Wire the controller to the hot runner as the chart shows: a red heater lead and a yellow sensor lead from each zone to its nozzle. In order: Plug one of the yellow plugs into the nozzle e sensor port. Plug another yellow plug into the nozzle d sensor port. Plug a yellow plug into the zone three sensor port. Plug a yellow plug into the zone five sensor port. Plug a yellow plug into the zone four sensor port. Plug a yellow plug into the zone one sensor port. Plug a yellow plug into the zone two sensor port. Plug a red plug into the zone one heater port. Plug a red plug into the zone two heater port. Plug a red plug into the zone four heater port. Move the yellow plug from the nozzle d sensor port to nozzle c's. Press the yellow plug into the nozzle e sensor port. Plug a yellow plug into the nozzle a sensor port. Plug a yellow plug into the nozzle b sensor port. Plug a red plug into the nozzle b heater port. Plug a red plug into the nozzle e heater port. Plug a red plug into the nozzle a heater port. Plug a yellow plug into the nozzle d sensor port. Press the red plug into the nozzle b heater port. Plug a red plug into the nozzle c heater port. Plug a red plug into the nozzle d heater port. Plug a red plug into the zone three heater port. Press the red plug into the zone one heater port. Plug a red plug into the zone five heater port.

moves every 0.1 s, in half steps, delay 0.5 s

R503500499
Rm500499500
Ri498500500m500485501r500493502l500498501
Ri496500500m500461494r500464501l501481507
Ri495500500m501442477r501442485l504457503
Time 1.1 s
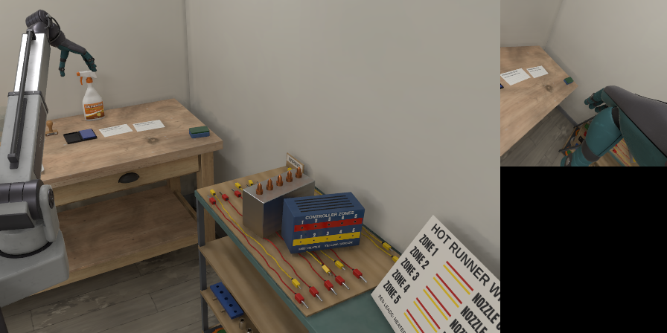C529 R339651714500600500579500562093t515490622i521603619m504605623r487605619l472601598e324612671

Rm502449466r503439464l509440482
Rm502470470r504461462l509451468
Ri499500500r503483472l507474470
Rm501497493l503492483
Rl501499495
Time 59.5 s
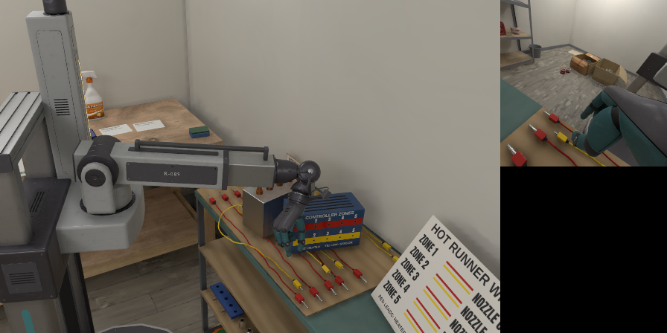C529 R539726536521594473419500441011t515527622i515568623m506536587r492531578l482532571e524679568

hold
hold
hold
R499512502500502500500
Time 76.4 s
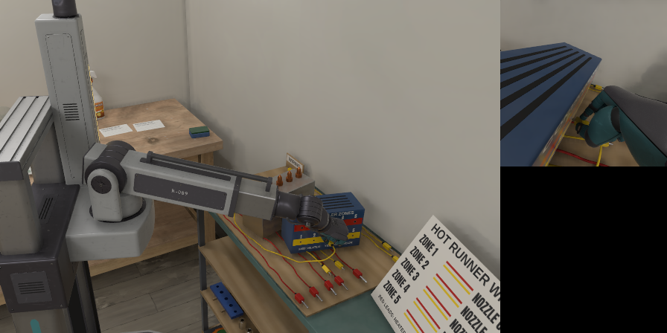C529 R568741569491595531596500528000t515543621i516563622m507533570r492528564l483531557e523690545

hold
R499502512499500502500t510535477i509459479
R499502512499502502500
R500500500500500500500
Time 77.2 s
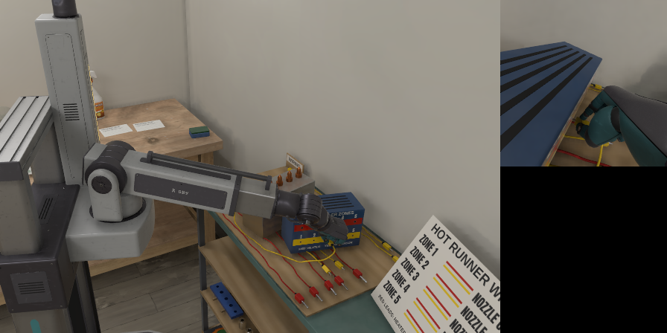C529 R568741569491595529597501526000t515543621i516563622m507533570r492528564l483531557e522690546

R501500506
R500500507
R499500509
R499500509
R499502512
R498502513
R498500513
R498500513
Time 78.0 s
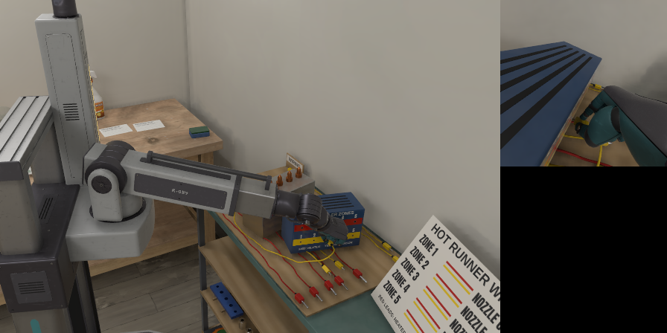C529 R568741569491595529596501526000t516543621i516563622m507533570r492528564l483531557e522690546

R497500515
R497500515
R499500516
R499500516
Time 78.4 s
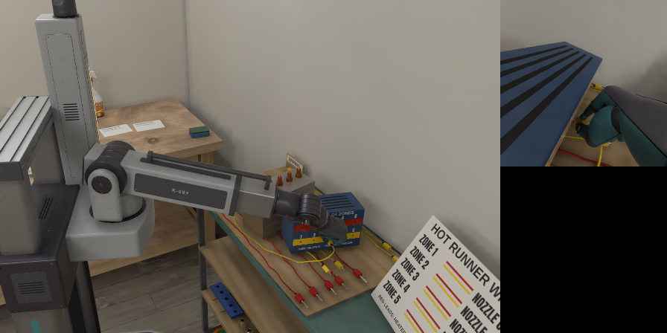C529 R568741569491595529597501526000t515543621i516563622m507533570r492528564l483531557e522690546

R499500516
R499500516t507538473i508460480
R498500518
hold
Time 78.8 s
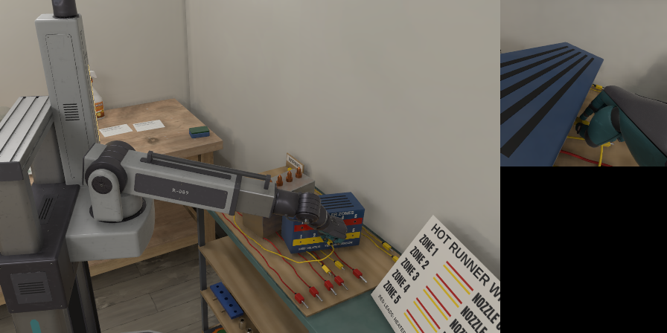C529 R568741570491595529597501526000t515543621i516563622m507533570r492528564l483531557e522690547

hold
R499502512
hold
R501500506
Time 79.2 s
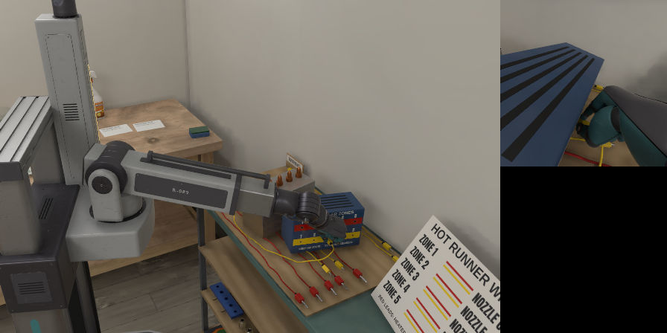C529 R567741571491595529597501526000t514543621i516563622m507533570r492528564l483531557e522690548

R503500499
R503500495t512537473
R504502493
R504500493
R503500495
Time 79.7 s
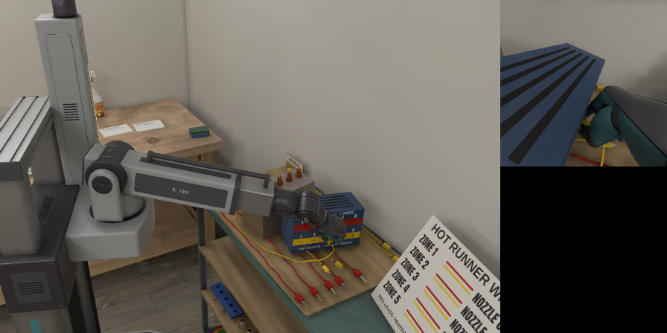C529 R567741571491595529597501526000t511543621i516564622m506533570r492528564l483531557e521690548

hold
hold
hold
hold
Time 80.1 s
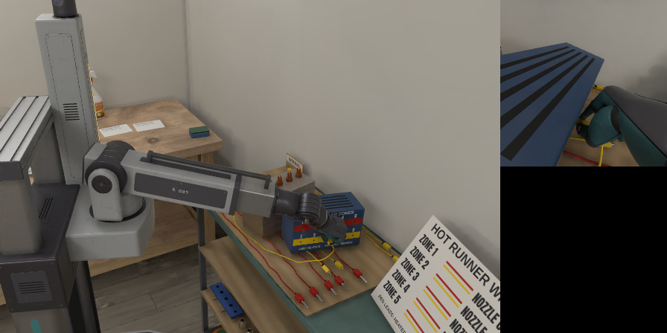C529 R568741571491595530596501526000t514543621i516563622m507533570r492528564l483531557e522690547

hold
hold
hold
hold
hold
